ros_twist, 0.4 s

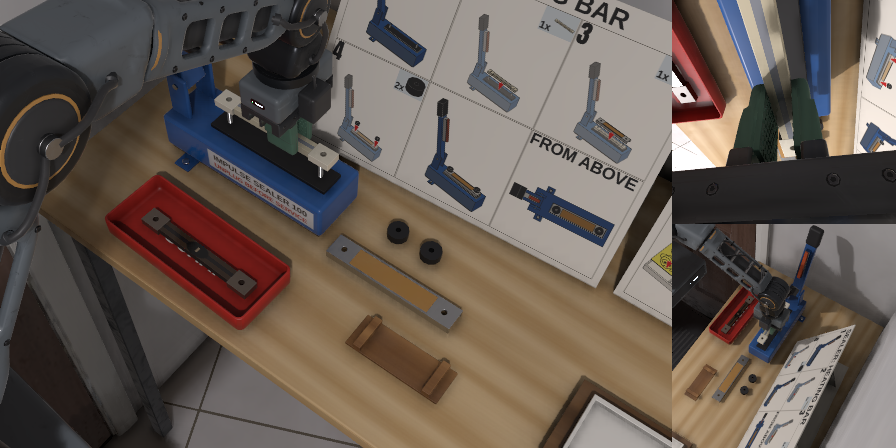R 556 65 114, 1 0 -100, 100 8 1, 15. Camera 107 -375 815, 45 37 -81, 65 -76 2

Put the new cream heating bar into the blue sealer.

twist: {linear: {x: 0.003, y: 0.009, z: -0.025}, angular: {x: 0.00, y: 0.00, z: 0.00}}
gripper: {position: 0.008}
